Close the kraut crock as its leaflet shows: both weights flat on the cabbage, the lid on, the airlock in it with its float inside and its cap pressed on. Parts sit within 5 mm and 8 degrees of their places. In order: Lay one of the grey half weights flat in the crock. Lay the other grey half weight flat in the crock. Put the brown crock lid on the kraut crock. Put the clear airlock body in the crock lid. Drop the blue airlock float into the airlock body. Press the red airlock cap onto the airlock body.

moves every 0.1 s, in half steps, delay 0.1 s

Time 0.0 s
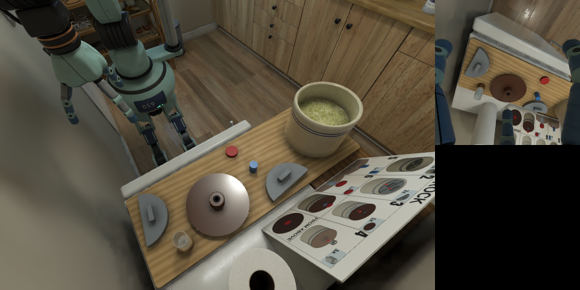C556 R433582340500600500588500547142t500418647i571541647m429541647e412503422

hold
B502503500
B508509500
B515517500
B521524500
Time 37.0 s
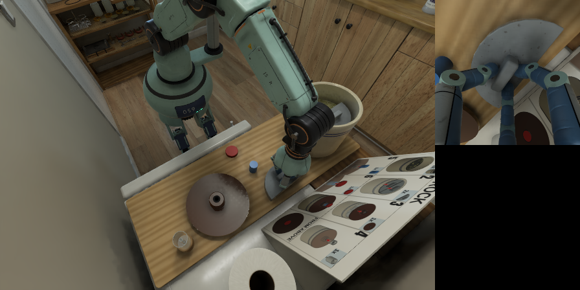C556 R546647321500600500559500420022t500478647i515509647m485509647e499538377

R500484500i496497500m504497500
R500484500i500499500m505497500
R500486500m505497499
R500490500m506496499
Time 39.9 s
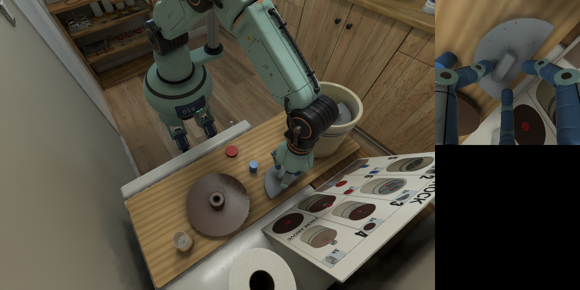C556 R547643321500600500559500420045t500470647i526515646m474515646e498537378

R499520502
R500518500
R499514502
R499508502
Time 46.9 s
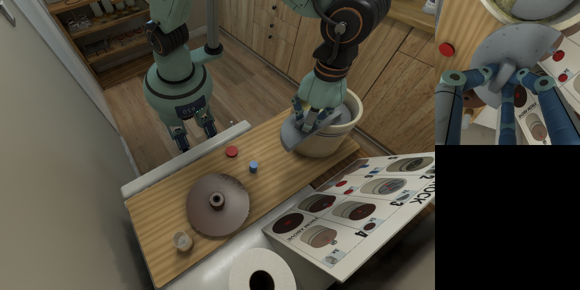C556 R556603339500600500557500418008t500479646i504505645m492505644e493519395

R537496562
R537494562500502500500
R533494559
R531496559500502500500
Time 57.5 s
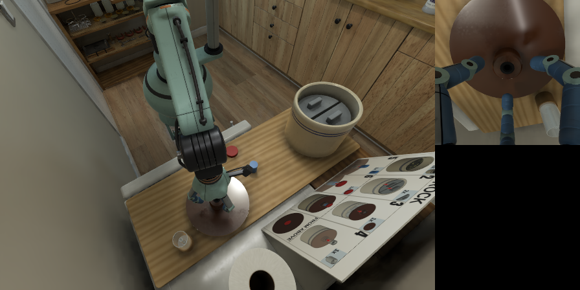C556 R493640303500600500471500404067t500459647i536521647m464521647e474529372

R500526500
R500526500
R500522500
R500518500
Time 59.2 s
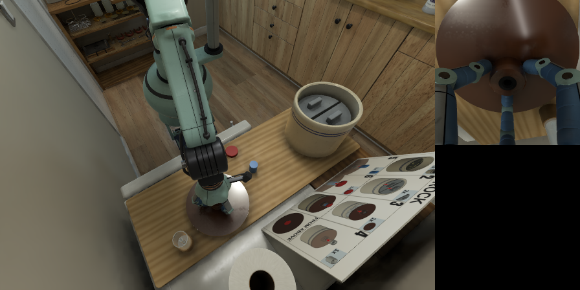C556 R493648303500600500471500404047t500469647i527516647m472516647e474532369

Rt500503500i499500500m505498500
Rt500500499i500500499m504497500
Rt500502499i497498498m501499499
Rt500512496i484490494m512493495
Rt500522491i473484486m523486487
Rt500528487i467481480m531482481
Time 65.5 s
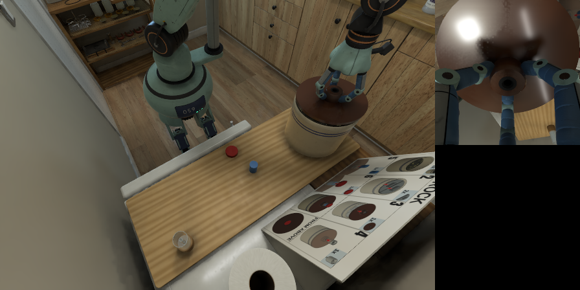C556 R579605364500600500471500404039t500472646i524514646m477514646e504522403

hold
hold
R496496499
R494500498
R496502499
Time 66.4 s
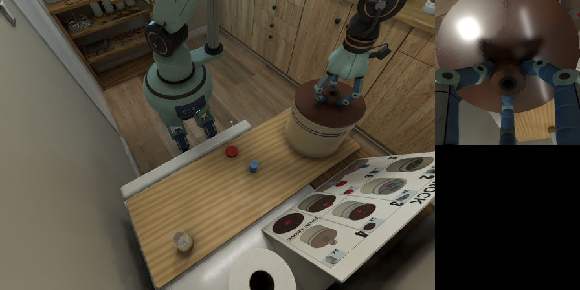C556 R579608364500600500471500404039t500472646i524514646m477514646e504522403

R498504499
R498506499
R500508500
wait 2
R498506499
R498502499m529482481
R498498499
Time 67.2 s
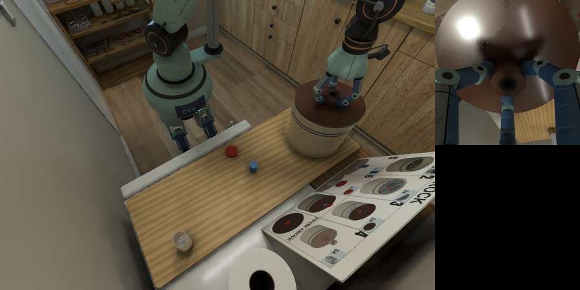C556 R579608364501600500471500404039t500472646i524514646m477514646e504522403

R498502499t500520491i476484487m523486487
R498500499t500507498i491494497m508495497
Rt500499500i501501500m499501500
Rt500497500i502502500m497502500
Rt500496500i504502500m496503500
Rt500489500i509505500m489506500
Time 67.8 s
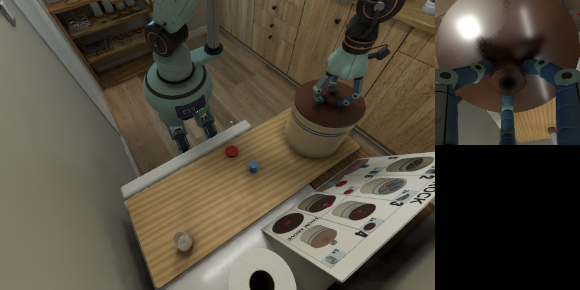C556 R579608364500600500471500404045t500469646i527516647m475515646e504522403

Rt500491500i508505500m491505501
Ri505503500
Rt500499500
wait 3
R502496501
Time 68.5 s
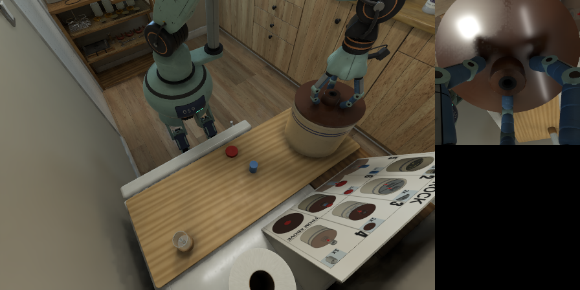C556 R579608364500600500471500404064t500460647i535520647m466520647e504522403

R502488501
R500478500
R498468499
R494458498
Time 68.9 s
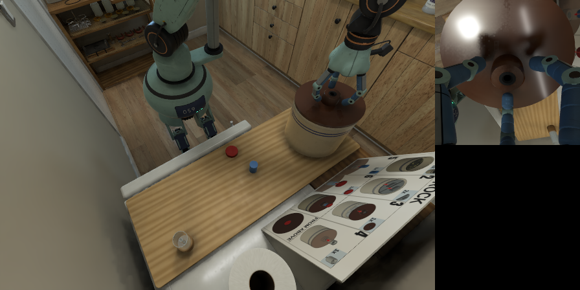C556 R579603364500600500471500404064t500460647i535520647m466520647e503522403

R490452493
R472462475
R452480457
R436496445
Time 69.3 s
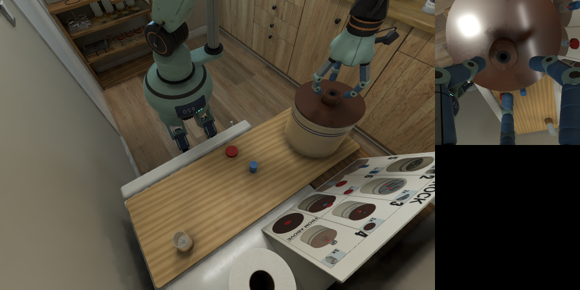C556 R574596360500600500471500404064t500460647i535520647m466520647e501520403

R430508439
R428512437
R430512437
R428512438
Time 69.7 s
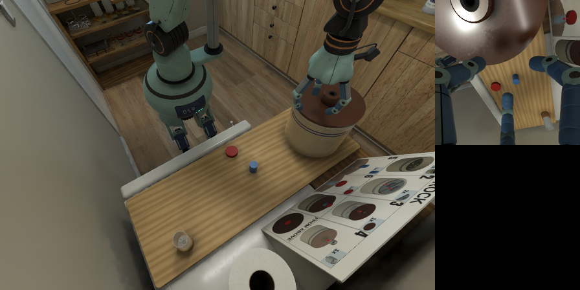C556 R557598346501600501471501404064t500460647i535520647m466520647e491516399

R425514440t500501500i498499500m502499500
R425514442i499500500m500499500
R429510441
R428510437
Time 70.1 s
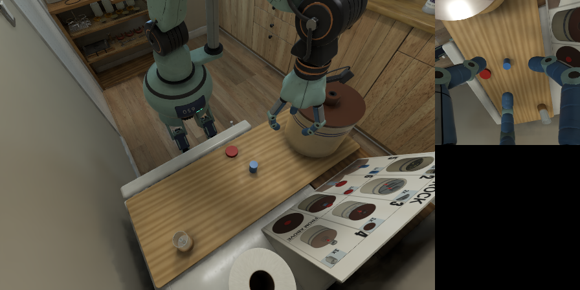C556 R542600334501600501471501404062t500461647i534520647m466519647e486515396

R431512435
R430512437
R430512437
R428512437
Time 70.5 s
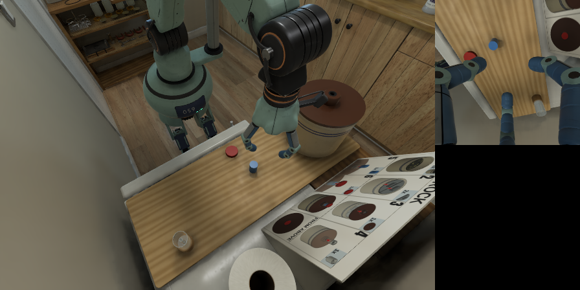C556 R527603320501600501471501404062t500461647i534520647m466519647e482516391

R428512438
R425512440
R423514441
R427512440
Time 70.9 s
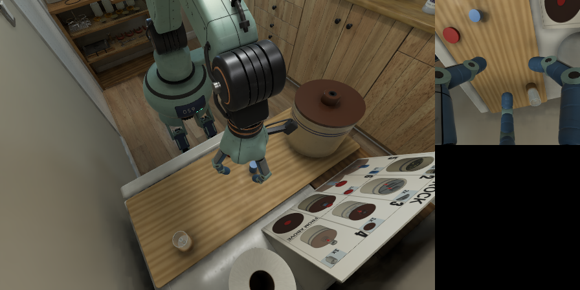C556 R510605307501600501471501404062t500461647i534520647m466519647e477519384

R428512438t500501500i499499500m502499500
R426512438m501500500
R425514435
R426512436
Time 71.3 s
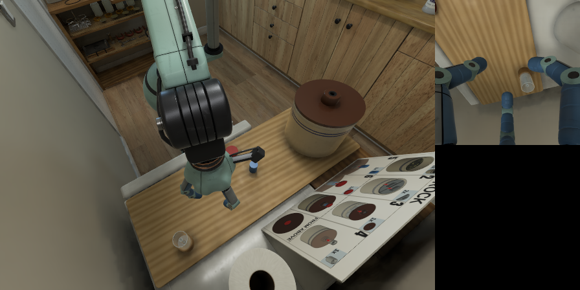C556 R494608293501600501471501404060t500462647i533519647m467519647e472524376

R428510438
R431514441
R436522445
R448542454
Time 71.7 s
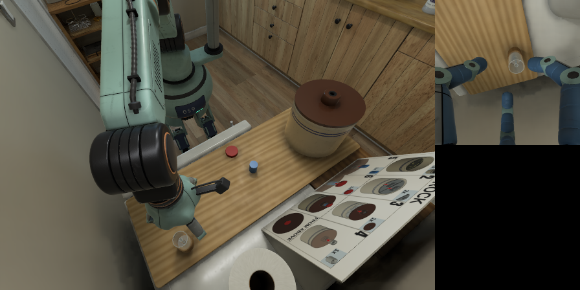C556 R476612279501600501471501404060t500462647i533519647m467519647e465536363

R463560467
R484564483
R495560495
R499548502
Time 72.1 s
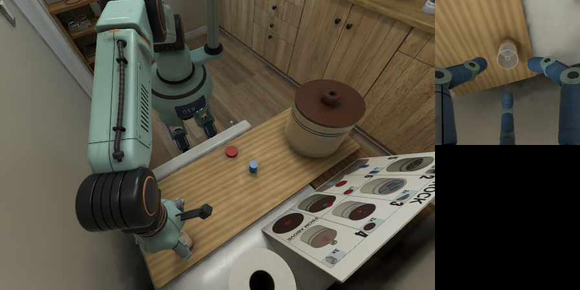C556 R471624274500600501471501404060t500462647i533519647m467519647e463542359

R501536502
R502524501
R502516501
hold
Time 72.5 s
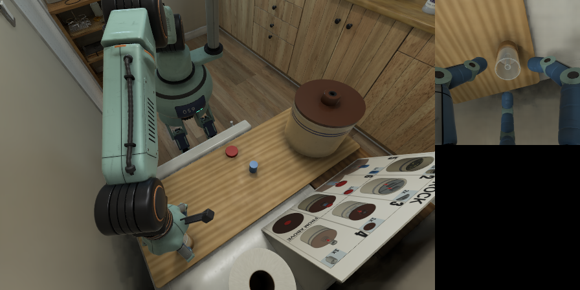C556 R472631274500600500471500404060t500462647i533519647m467519647e463545357

hold
hold
R498504499
R498508499
R500514500
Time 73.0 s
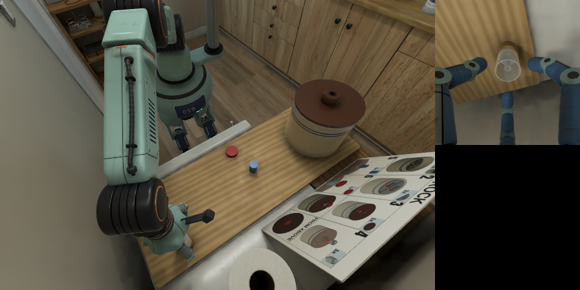C556 R471632274500600500471500404060t500462647i533519647m467519647e463545357

R500520500
R500528500
R500532500
R502530501
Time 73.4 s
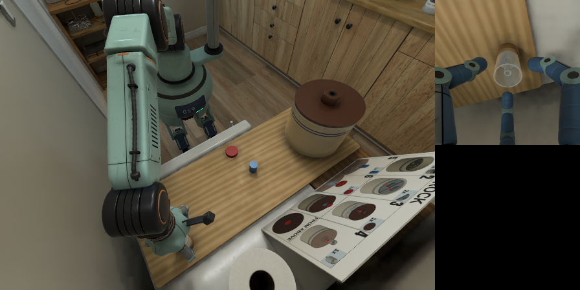C556 R471636274500600500471500404060t500462647i533519647m467519647e463546356

R502524501
R500516500
R500510500
hold
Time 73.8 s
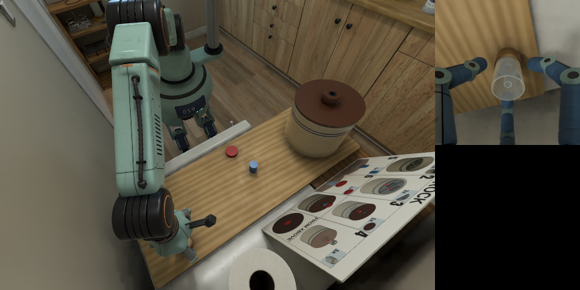C556 R472641274500600500471500404060t500462647i533519647m467519647e463548355

hold
hold
Rt500505500i495497500m505497500
hold
Rt500505500i495497500m505497500
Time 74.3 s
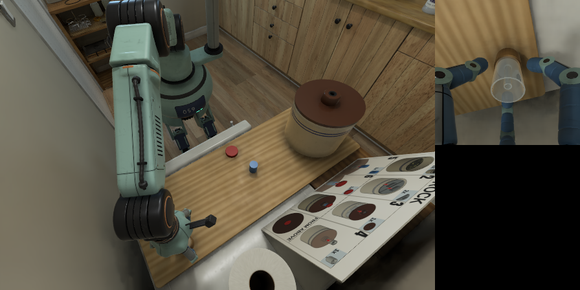C556 R472642274500600500471500404055t500464647i531518647m469518647e463548355

Rt500505500i495497500m505497500
Rt500505500i495497500m505497500
Rt500505500i495497500m505497500
Rt500505500i495497500m505497500
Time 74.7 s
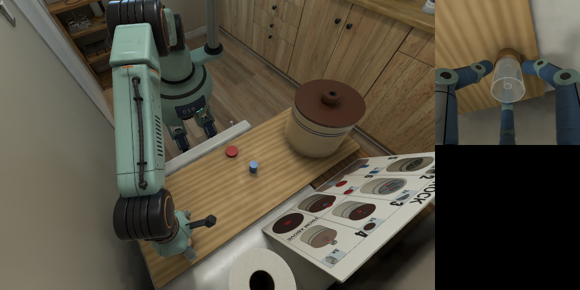C556 R472642274500600500471500404042t500471647i525514647m475514647e463548355

Rt500505500i495497500m505497500
Rt500505500i495497500m505497500
Rt500504498i494497497m506497497
Rt500511495i485491492m515491492
Rt500518491i477487486m523487486
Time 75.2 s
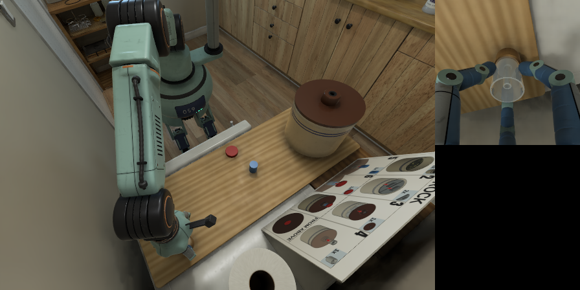C556 R472642274500600500471500404033t500475646i521512647m479512647e463548355

Rt500519491i476486486m524486486
hold
Rt500518492
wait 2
R498498499
R498496499
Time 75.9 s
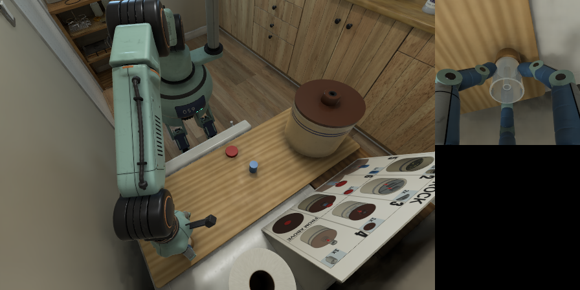C556 R471642274500600500471500404032t500476646i520512646m479511646e463548355

R500494500
R500490500
R500486500
R500482500
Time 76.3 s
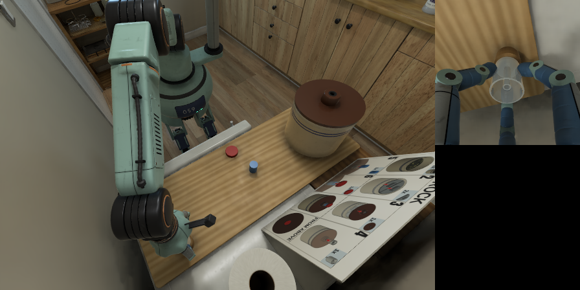C556 R471640274500600500471500404032t500476646i520512646m479511646e463548356

R500480500
R500478500
R500478500
R499478502
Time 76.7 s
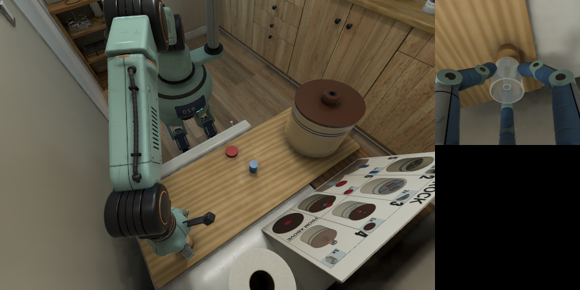C556 R471635274500600500471500404032t500476646i520512646m479511646e463546357

R499480502
R500482500
R501484498
R501488498
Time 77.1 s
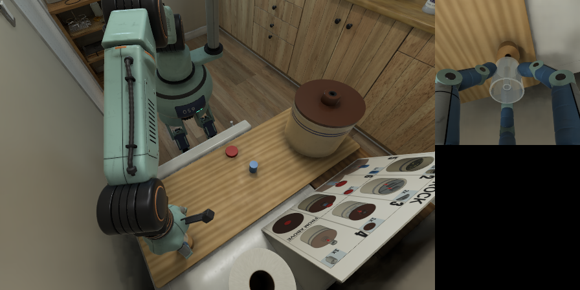C556 R471631274500600500471500404032t500476646i520512646m479511646e463545357

R500492500i477486487m524488487
R499496502
hold
R500498500
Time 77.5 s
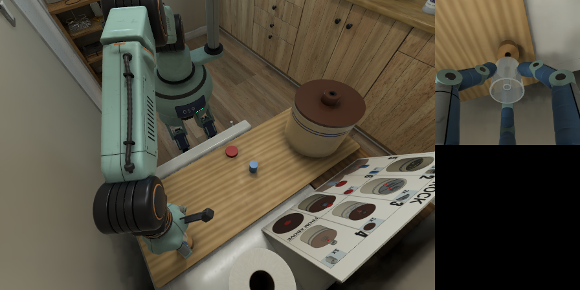C556 R471630275500600500471500404032t500476646i521512646m480512646e463544358

hold
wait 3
R500502500
hold
R500502500
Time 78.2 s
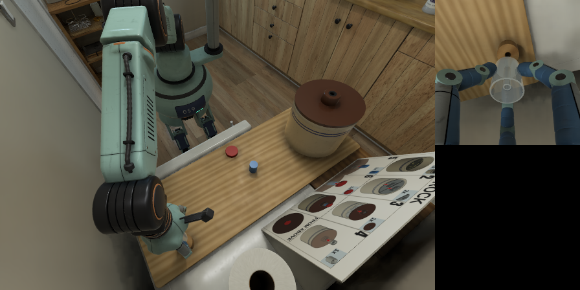C556 R471630274500600500471500404032t500476646i521512646m480512646e463544358

hold
hold
hold
R500496500
R502492501
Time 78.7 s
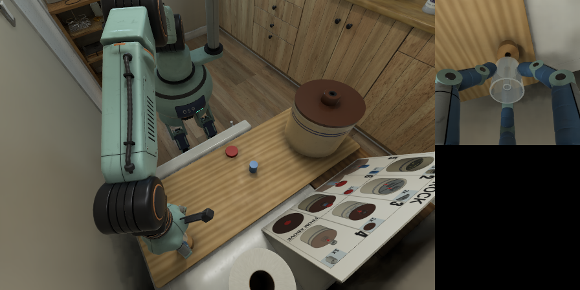C556 R471630274500600500471500404032t500476646i521512646m480512646e463544358

R502484501
R503478503
R503470505
R505464505
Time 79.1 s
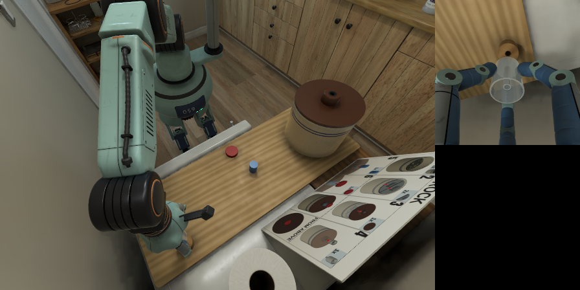C556 R472625275500600500471500404032t500476646i521512646m480512646e463542359

R507454506
R510448509
R517442515
R525444522
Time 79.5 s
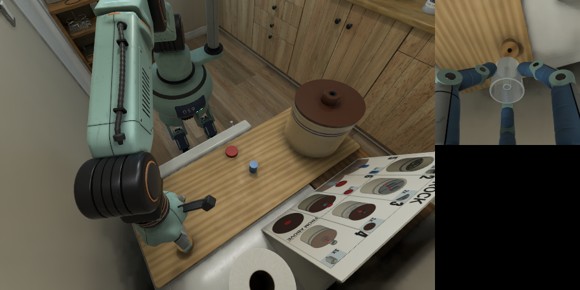C556 R475614277500600500471500404032t500476646i521512646m480512646e464537362

R538450529
R549458541
R559466550
R562472553
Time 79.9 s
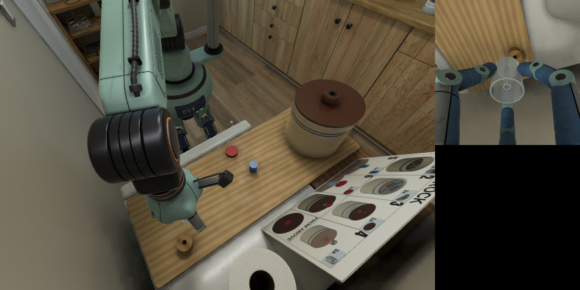C556 R483605284500600500471500404032t500476646i521512646m480512646e467531368

R564472555
R562472553i477487487m523486487
R562472553
R562474553
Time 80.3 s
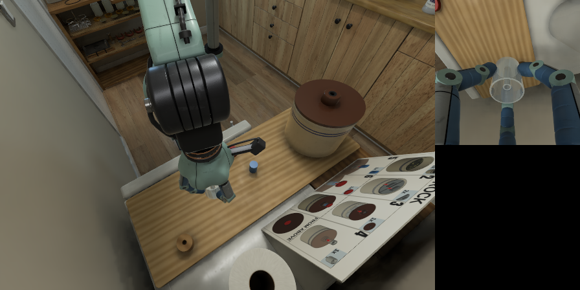C556 R497599296500600500471500404032t500476646i520512646m479511646e471523377

R563474551
R565474551
R564474555
R559476556
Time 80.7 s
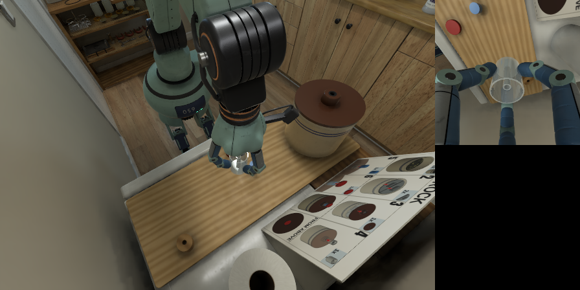C556 R513593309500600500471500404032t500476646i520512646m479511646e476517387

R559474556
R561474556
R562474555
R562474555
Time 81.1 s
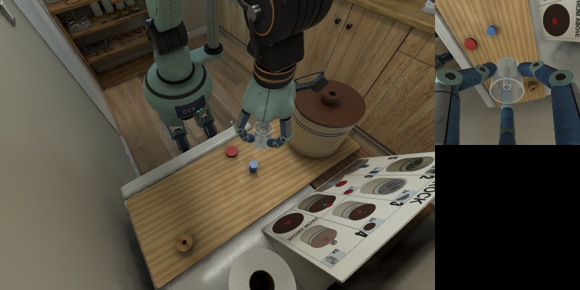C556 R524588319500600500471500404032t500476646i520512646m479511646e478515392

R564478553
R565482551
R564486553m524487486
R564490555
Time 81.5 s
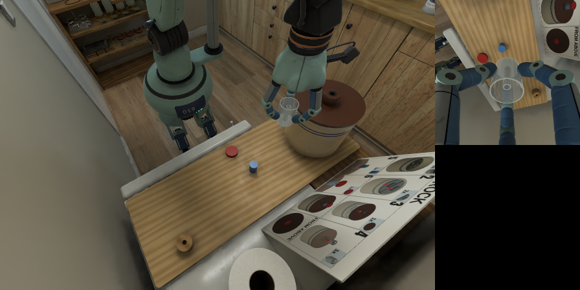C556 R540583332500600500471500404032t500476646i520512646m479511646e483513398

R562492555
R564494555
R564496555
R562498555
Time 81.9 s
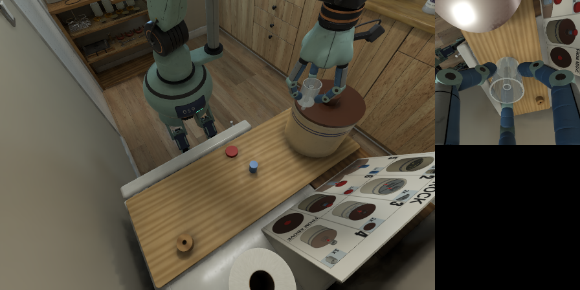C556 R553581343500600500471500404032t500476646i520512646m479511646e487514400

R562498555
R564498553
R561498548
R556500545
